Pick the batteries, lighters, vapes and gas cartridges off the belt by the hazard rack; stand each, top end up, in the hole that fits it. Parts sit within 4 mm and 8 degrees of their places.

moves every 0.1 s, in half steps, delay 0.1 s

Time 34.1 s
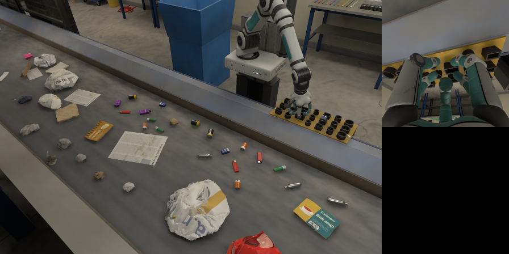C542 R626743541516598509534486593036t500469647i529491647m516521647r513483593l475492647e592618609

R378520528493528516500
R377522530493528516500
R379524530494528517500
R380524531494530517500
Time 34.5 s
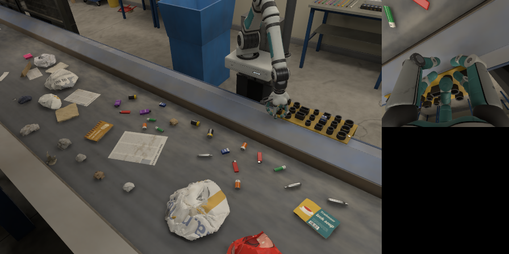C542 R599748546506600502554495584036t500469647i529491647m516521647r513483593l475492647e584613615

R380526531496530518500
R381528534496528518500
R381528536498528519500
R382528537498528519500
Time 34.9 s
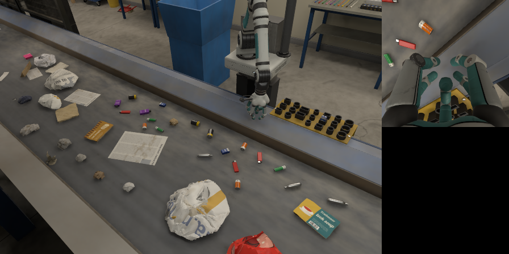C542 R572754553494600499571505570036t500469647i529491647m516521647r513483593l475492647e577611617

R381530538498528519500
R382530541501530518500
R382530541502530519500
R382528541502530519500
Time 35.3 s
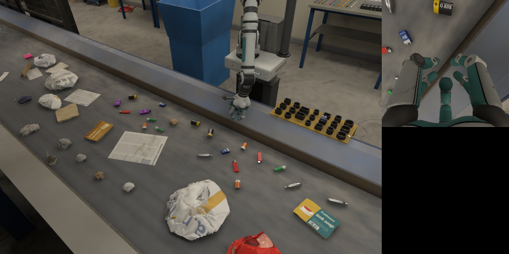C542 R550760561484599501582513555036t500469647i529491647m516521647r513483593l475492647e568613615

R384530542502530519500
R383530544504530520500
R384530546504530520500
R387530545504528520500
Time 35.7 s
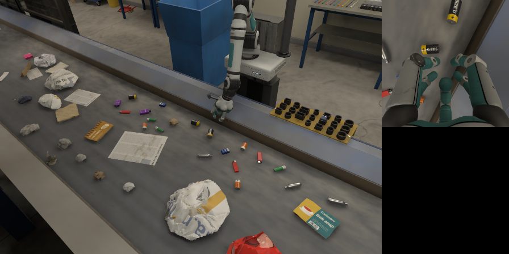C542 R524767570473596508591523536036t500469647i529491647m516521647r513483593l475492647e558617610

R400526540506526516500
R415522536505522513500
R437516527504516511500
R459512519503512508500
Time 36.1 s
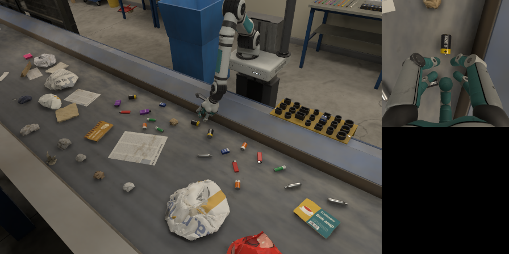C542 R501773580465592519593532518036t500469647i529491647m516521647r513483593l475492647e546623607

R478504510
hold
hold
hold
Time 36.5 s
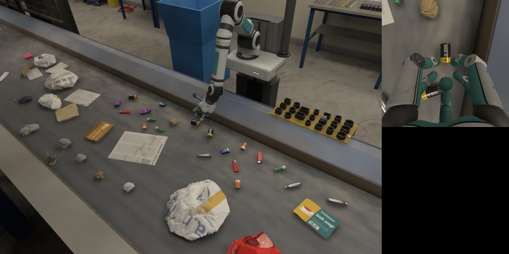C542 R497774582464591521593534514036t500469647i529491647m516521647r513483593l475492647e543626606

Rt500487500i511496500m504505500l494498500
Rt500484500
Ri511496500
Ri508497500
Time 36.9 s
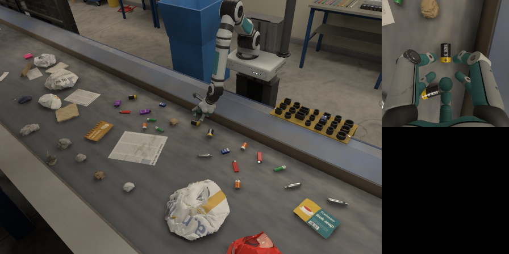C542 R497774581463591521593534515048t500456647i538488647m519525647r513483593l470490647e543626606

hold
Ri503499500
hold
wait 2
R486516511
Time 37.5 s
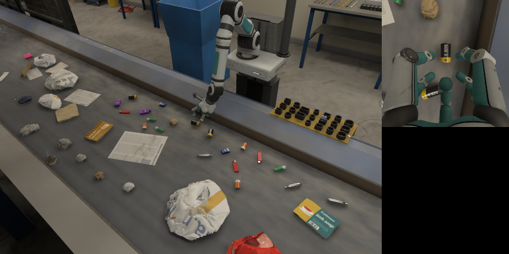C542 R497774581463591521593534515051t500453647i544485647m519526647r513483593l469490647e543626606

R471536520
R466550522
R471554520
R483548514
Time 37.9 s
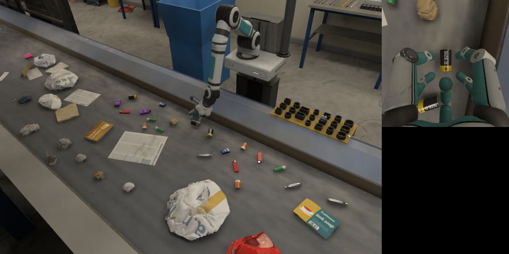C542 R492783585464591521593534515051t500453647i544485647m519526647r513483593l469490647e538631604

R495538506
R501526503
R501516503
hold
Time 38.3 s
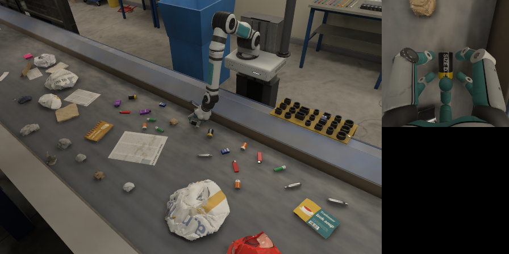C542 R490791586463591521593534515051t500453647i544485647m519526647r513483593l469490647e533638600

hold
R499498502
hold
Rm496495500l505502501
Rm497496501
Rm497496501l505502501
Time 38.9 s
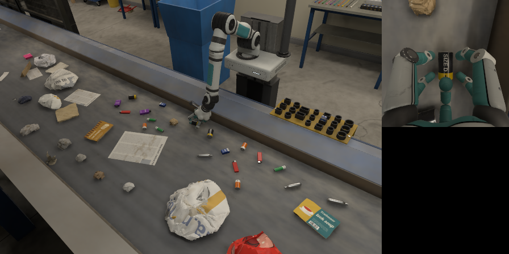C542 R490791586463591521593534515050t500453647i544485647m519525647r513483593l470490647e533638600

Rm497496501l505502501
Rm497496501l505502501
Rm497496500l505502500
Rm496495499l506502499
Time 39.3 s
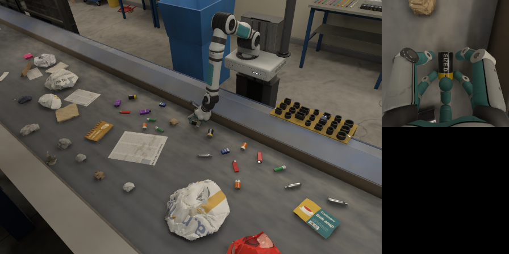C542 R490791586463591521593534515046t500453647i544485647m515520649r513483593l476492649e533638600

Rm495495499l507502499
Rm495495499
Rm494494498l507502499
Rl508502498
Rl508503497
hold
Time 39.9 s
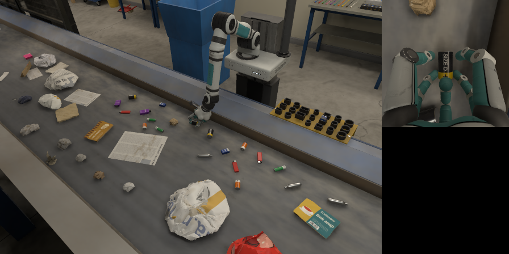C542 R490791586463591521593534515045t500453647i544485647m514518650r513483593l478492651e533638600

hold
R498502504
R498500504
R495490506499502497500
R489478510497502497500
R478468514495500496500
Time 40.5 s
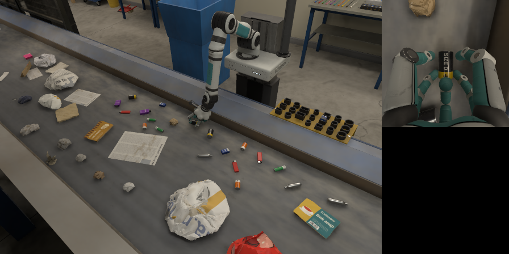C542 R489790586465591521593533514045t500453647i544485647m514519651r513483593l479492650e533638601

R472466518496500494500
R469470521496500494500
R467478520496500494500
R469488519498500495500
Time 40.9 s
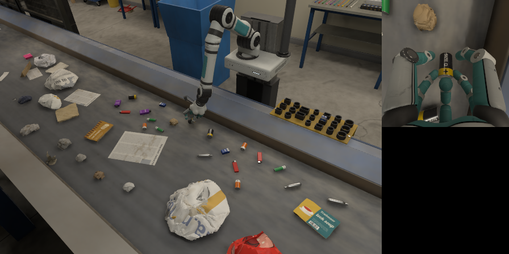C542 R484784590468593518595530513045t500453647i544485647m514519651r513483593l479492650e531632608

R475490517497500497500
R486474511
R495450506500500500500
R499428502
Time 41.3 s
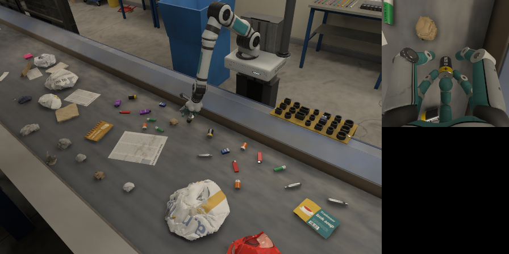C542 R479781592471594517595527512045t500453647i544485647m514519651r513483593l479492650e529630613

R502418501
R502426501
R501444503
R499470502
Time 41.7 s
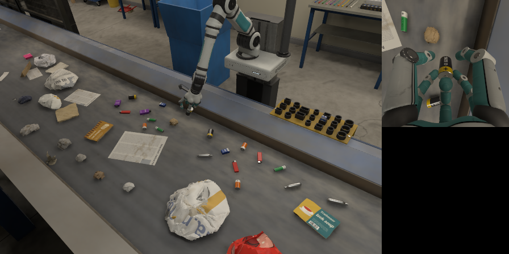C542 R479764592470594517595528513045t500453647i544485647m514519651r513483593l479492650e536620620

hold
R499498502
hold
R504496502
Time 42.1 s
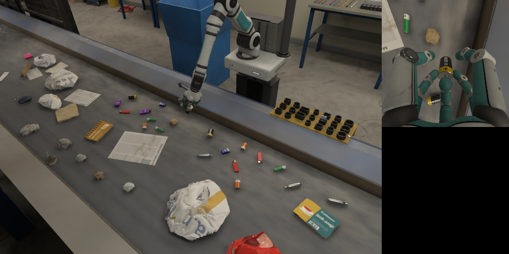C542 R479762592471594517595527513045t500453647i544485647m514519651r513483593l479492650e538618622

R522492490499500497500
R544488476
R569482463497498497500
R590478453496496494500
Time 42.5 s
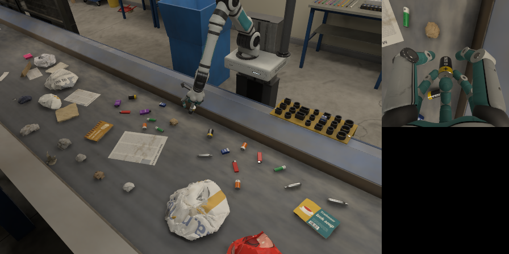C542 R484760589472594517596526513045t500453647i544485647m514519651r513483593l479492650e541617621

R604476446495496491500
R612476443494496489500
R616476443494496489500
R616476443494498489500
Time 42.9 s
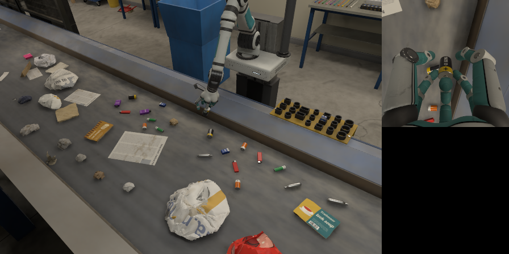C542 R509755576477597512597521515045t500453647i544485647m514519651r513483593l479492650e552613621

R617476446494498489500
R617476446494496489500
R618476448494496489500
R620476449494498489500
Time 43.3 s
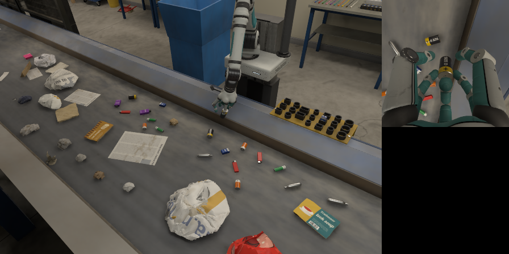C542 R534751563483598508597515517045t500453647i544485647m514519651r513483593l479492650e562611620

R619476451494498489500
R619476451494496489500
R620476453494496489500
R621476456494496489500
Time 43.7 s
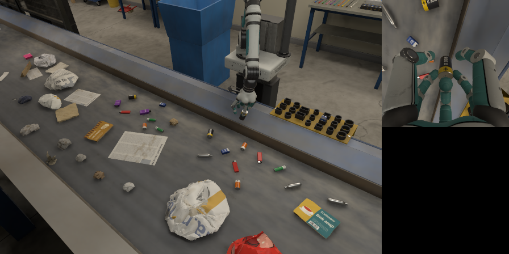C542 R560746552490599504598509518045t500453647i544485647m514519651r513483593l479492650e571610620

R623476457494498489500
R625476458494498489500
R624478460496496489500
R625478462497496488500
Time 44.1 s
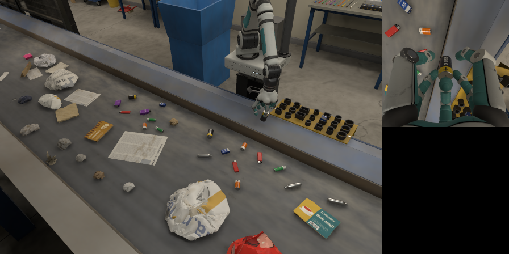C542 R587741542497600500598503520045t500453647i544485647m514519651r513483593l479492650e579611618

R624478464495498487500
R623478466494498489500
R625480467494496489500
R629482468496496489500
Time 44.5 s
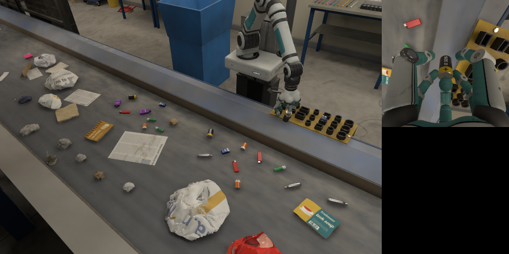C542 R611738535503600498597497522045t500453647i544485647m514519651r513483593l479492650e587613615

R628484470496496489500
R627486472494498489500
R626488474494498489500
R628490475496496489500
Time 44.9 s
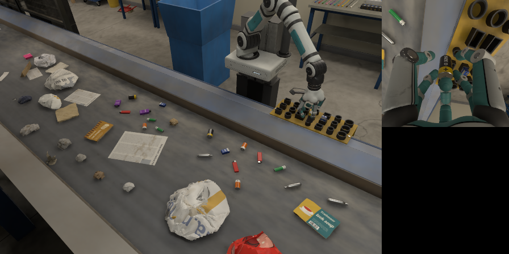C542 R639735528510599495596491525045t500453647i544485647m514519651r513483593l479492650e597618610

R629492477496496489500
R627494481494498489500
R617500485496498489500
R601510486497498492500
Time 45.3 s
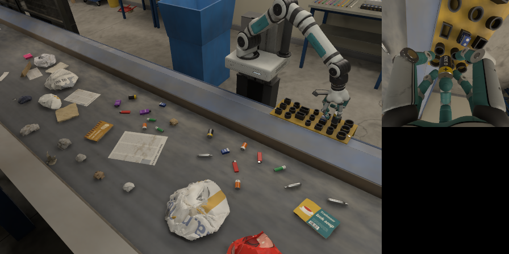C542 R671733522518598492595485528045t500453647i544485647m514519651r513483593l479491650e608627605

R565518492496498494500
R530522496
R507522499
R499522502
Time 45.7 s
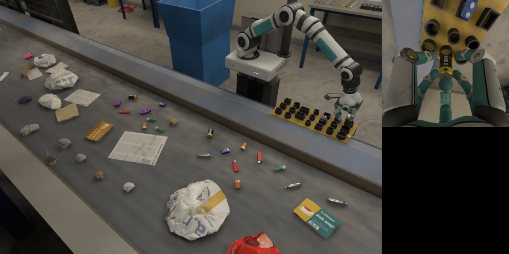C542 R683738520521597491594483529045t500453647i544485647m514519651r513483593l479491650e616634602

R498514504
hold
hold
hold
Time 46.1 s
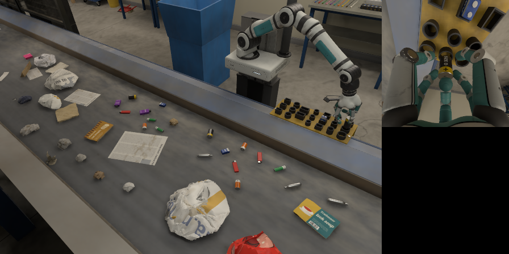C542 R683741520521597491594482529045t500453647i544485647m514519651r513483593l479491650e616636601

R497498501t500515500i492503501
hold
Rt500513500i491503500
Ri490503499
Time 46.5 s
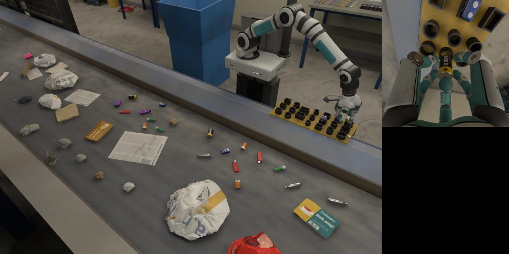C542 R683741520521597491594482529036t500466647i538488648m514519651r513483593l479491650e616636601

hold
hold
hold
hold
hold
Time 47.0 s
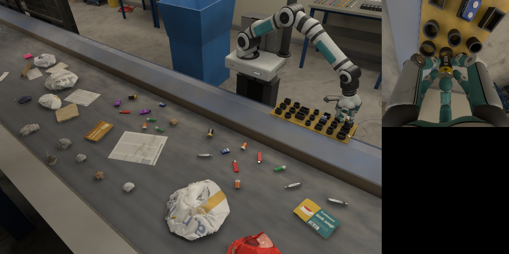C542 R683741520521597491594482529034t500470647i529490647m514519651r513483593l479491650e616636601

R498502504499500497500
R498508504
R498506504498498499500
R498504504
R498506504
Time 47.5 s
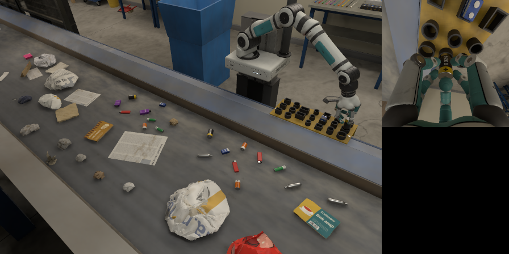C542 R683742520522597491594481529034t500470647i529490647m514519651r513483593l479491650e616636601

R497512501
R499520502
R499524502
R498520504
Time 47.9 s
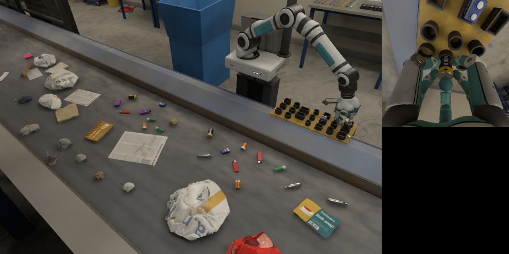C542 R683746520522597491594482530034t500470647i529490647m514519651r513483593l479491650e617637600

R497510503
R499502502
R499498502
hold
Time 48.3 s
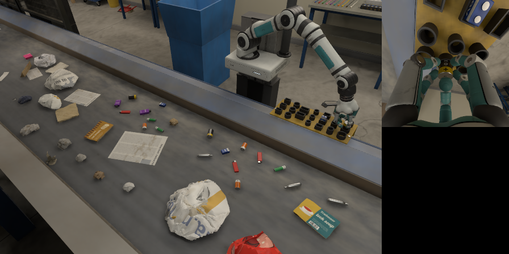C542 R683749520522597491594482530034t500470647i529490647m514519651r513483593l479491650e617638600

hold
Rm504506500l494498500
hold
Rl494498500
